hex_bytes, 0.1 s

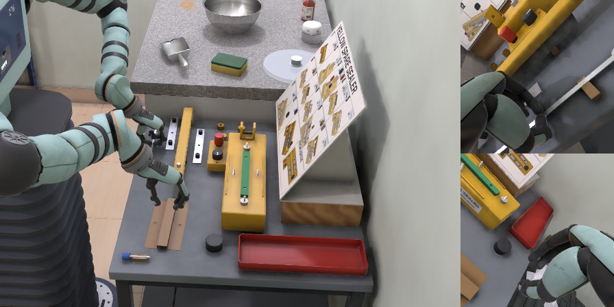R -100 816 916, 0 100 0, 100 0 -5, 26, tips 12 20 104, 18 58 105, 3 58 105. L -175 964 1310, 0 100 1, -100 0 -7, 0, tips 14 -31 91, 16 -44 92, 5 -36 60. Base. Camera 1769, 2 60 80, 100 -4 0

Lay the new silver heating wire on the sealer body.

800800800800800800AE28008008008008008008008008008007FA7F0800800800FFF8017F28028008008008077FF7EA800800800
